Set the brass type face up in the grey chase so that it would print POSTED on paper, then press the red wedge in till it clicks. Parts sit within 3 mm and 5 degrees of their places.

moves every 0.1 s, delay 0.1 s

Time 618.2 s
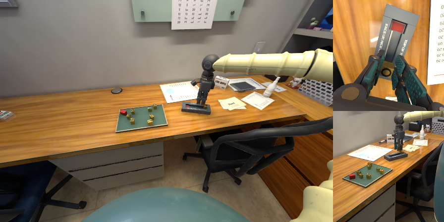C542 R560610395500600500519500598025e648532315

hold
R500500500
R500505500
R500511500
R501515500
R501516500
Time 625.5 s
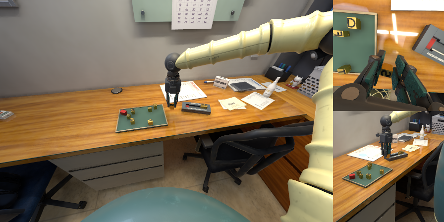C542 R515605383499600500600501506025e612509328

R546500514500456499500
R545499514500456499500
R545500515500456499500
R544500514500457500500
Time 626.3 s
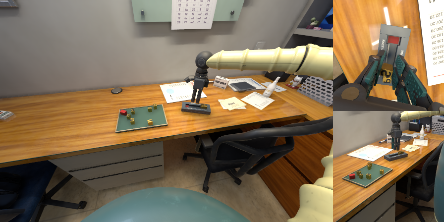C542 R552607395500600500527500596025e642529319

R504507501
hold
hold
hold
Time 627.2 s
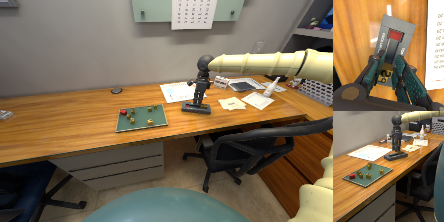C542 R554611396500600500519500598025e644532319

R502514500e503510502
R501511500
R501508500
R501505500
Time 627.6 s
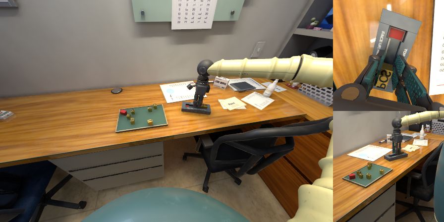C542 R555617396500600500519500598025e645536320

R501502499
R501502500500500500515
R501502500500500500509
hold
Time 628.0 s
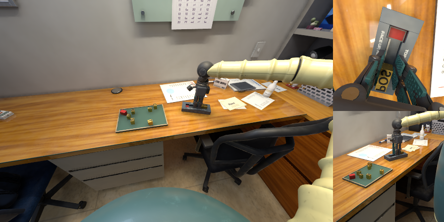C542 R555618396500600500519500598029e645536320

hold
hold
hold
R500494499
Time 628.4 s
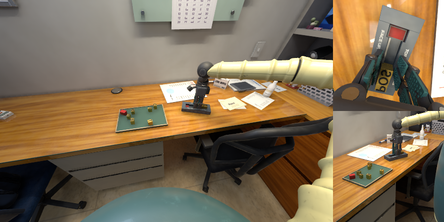C542 R556619396500600500519500598035e645537320

R499487499
R495477498500502500500
R487472495500505500500
R470480488500511500500
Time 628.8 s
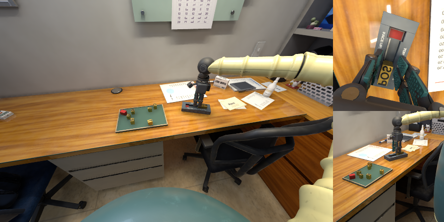C542 R554612395500600500521500598035e645534319

R453492481500517500500
R442499477499522500500
R437500475499524500500
R436500474500525500500e458480520
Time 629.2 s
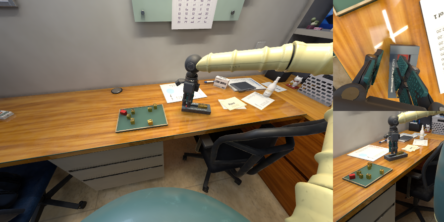C542 R533608387500600500547500588035e635526323

R436500474500525501500e456481519
R436500474500525501500e452480518
R436499474500525501500
R435499474500524501500
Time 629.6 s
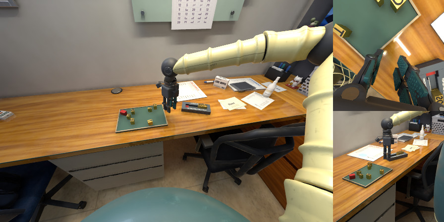C542 R505608375501600500576499564035e615517332

R439501475500523501500
R450507479499519501500
R465511486500514501500
R482511493500508501500
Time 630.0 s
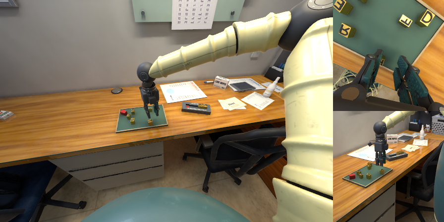C542 R482610366501600500593499538035e592509337

R494508498
R499504500
hold
hold
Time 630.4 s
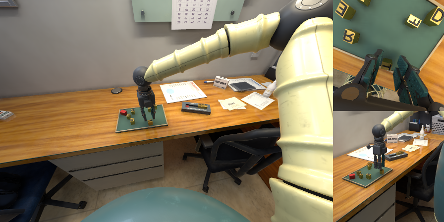C542 R479613364500600500594500533035e586508338

R500504500
R500509499
R500513499
R499514500
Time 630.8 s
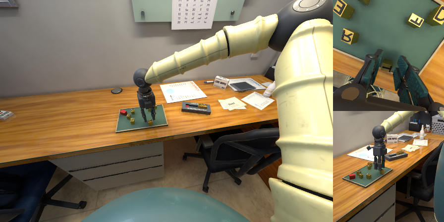C542 R479616364500600500594500534035e586509339

R500512500
R500508500
hold
hold
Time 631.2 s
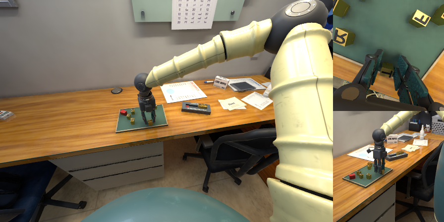C542 R479620364500600500594500534035e585511340

R500500500500500500465
hold
hold
hold
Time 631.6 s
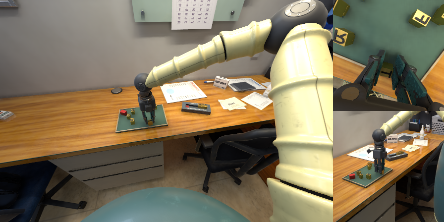C542 R479620364500600500594500534025e585511340

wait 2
R500494500
R500486500
R501472500
R504462501500498500500
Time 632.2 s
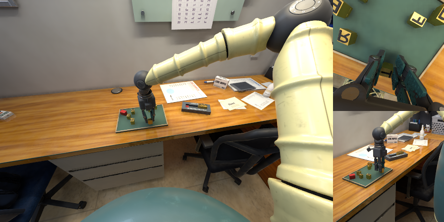C542 R479618364500600500594500534025e585510339

R517468507500492500500
R533483515500486500500
R548495523499480500500
R559499527500476499500
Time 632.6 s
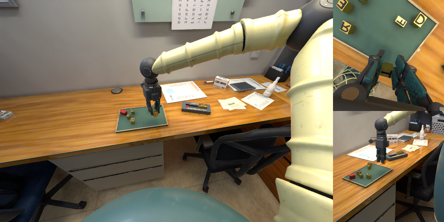C542 R489605369500600500588500548025e595508335

R563499529500474499500
R563499529500474499500
R563500529500474499500
R563500528501473499500
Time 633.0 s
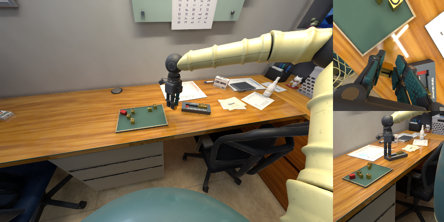C542 R516605381500600500563501578025e619518331

R562500528501474499500
R560501528500475499500e536524485
R549505523500479499500
R535510516500485499500
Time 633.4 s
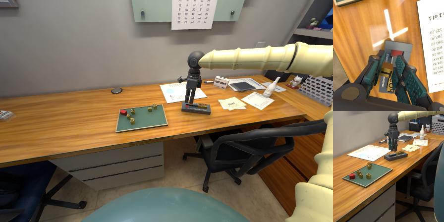C542 R543606393500600500529501596025e637528323

R517509508501492499500
R505507503
R499504500
R499501500500500500500
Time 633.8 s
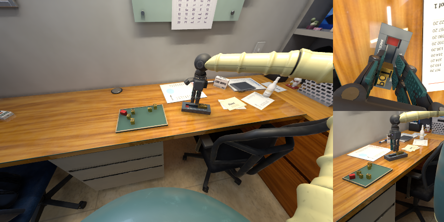C542 R550610397500600500519500598025e642533321

hold
hold
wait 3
R498499500
hold
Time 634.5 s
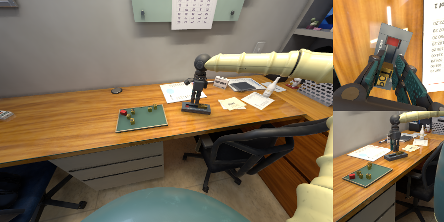C542 R550610397500600500519500598025e642533321

hold
hold
R500506499
R500512499
